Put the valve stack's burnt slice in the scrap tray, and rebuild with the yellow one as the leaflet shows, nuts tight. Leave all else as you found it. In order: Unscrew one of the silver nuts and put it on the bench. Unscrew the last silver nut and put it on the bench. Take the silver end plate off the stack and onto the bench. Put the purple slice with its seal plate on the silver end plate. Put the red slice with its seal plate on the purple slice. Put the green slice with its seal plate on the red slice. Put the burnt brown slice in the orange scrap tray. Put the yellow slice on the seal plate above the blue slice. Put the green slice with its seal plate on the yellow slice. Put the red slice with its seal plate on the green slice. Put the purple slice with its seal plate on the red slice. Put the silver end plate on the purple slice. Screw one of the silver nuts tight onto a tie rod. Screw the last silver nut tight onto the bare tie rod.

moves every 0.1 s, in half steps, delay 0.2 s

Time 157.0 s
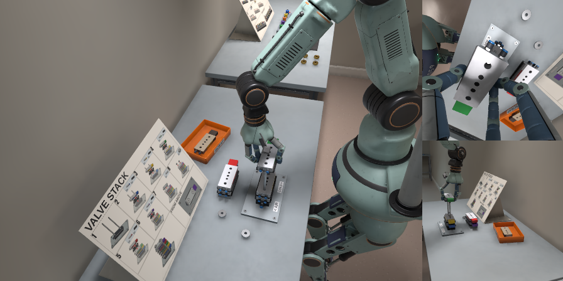C543 R520677415512599498407512534033t500442646i505506645m495506645e573554426

R497508501
R499508502
R500510500
R498510499
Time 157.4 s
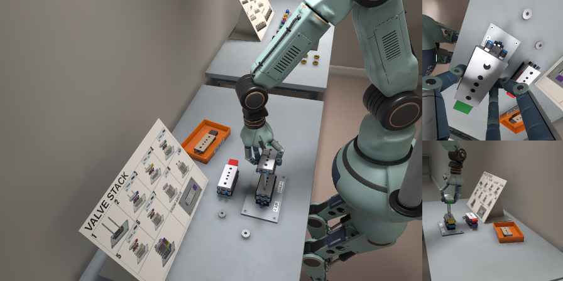C543 R520679415512599498407512534033t500442646i505505645m495505645e572555426

R498510499
R500510500
hold
R499502502
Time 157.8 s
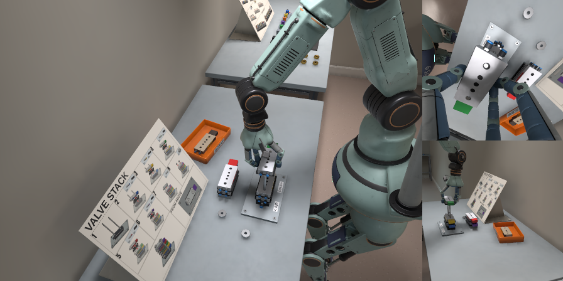C543 R520681415512599498407512534033t500442646i505505645m495506645e570556425

hold
hold
R500510500502500507500
R503524499502500511500
R503538499
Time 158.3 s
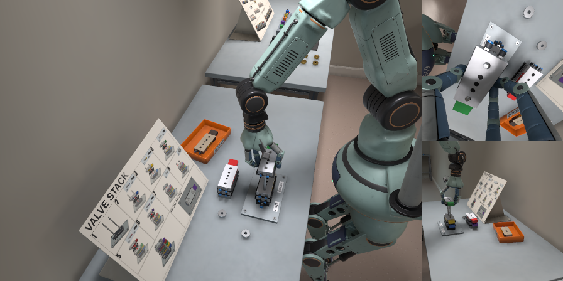C543 R520682415511599498407511534033t500442646i505505645m495505645e570556425

R500546500
R500552500
R502552501
R502544501
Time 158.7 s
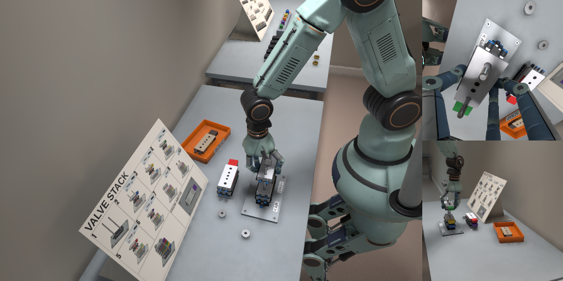C543 R520691415507600499406507534033t500442646i505506645m495506645e564559424

R500532500
R500522500
R500514500
hold
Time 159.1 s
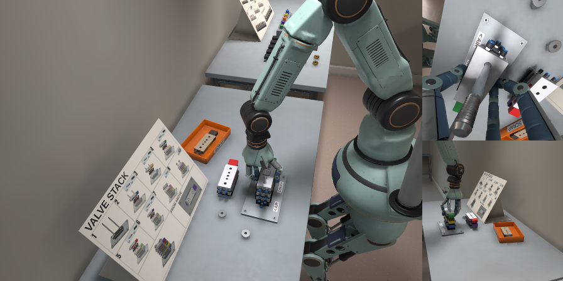C543 R520700415507600499406507534033t500442646i505506645m495506645e558563424

hold
Rt500507501i488492491m510492493
Rt500486499i507504500m494501502
Rt500482497m494501501
